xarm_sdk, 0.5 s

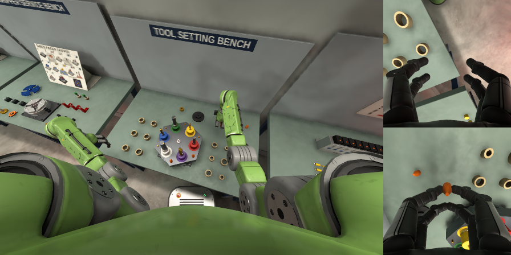R 547 -188 128, 0 0 -100, -98 19 0, 11, tips 19 -13 145, 18 14 145, -18 5 142, -18 -5 142. L 356 534 163, 0 0 -100, -71 71 0, 71, tips 18 43 146, 18 -43 147, -18 -43 147, -18 43 147. Base. Head 0 60. Camera 92 -1 868, 50 0 -87, 0 -100 0
right.set_servo_cartesian([546.9, -188.3, 128.3, 179.9, 0.3, -100.8])
right.set_gripper_position(77)
right.move_thumb(18.7, -13.1, 145.4)
right.move_index(18.4, 14.2, 145.4)
right.move_middle(-18.4, 4.8, 142.5)
right.move_ring(-18.4, -5.1, 142.2)
left.set_servo_cartesian([356.3, 533.9, 163.0, -179.8, 0.2, -135.1])
left.set_gripper_position(478)
left.move_thumb(18.5, 43.3, 146.2)
left.move_index(18.4, -43.5, 146.9)
left.move_middle(-18.4, -43.3, 146.6)
left.move_ring(-18.4, 43.2, 146.7)
base.move(0.0, 0.0, 0.0)
head.move(-0.1, 60.0)

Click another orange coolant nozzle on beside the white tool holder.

right.set_servo_cartesian([553.1, -186.8, 125.3, 179.6, 0.1, -100.8])
right.set_gripper_position(0)
right.move_thumb(18.6, 9.4, 133.5)
right.move_index(20.4, -17.8, 127.4)
right.move_middle(-18.4, -18.7, 127.6)
right.move_ring(-18.4, 17.3, 128.1)
left.set_servo_cartesian([362.4, 535.4, 159.7, -180.0, -0.1, -135.1])
left.move_index(18.4, -43.4, 147.0)
left.move_middle(-18.4, -43.6, 146.6)
left.move_ring(-18.4, 42.9, 146.9)
base.move(64.2, 10.6, 11.8)
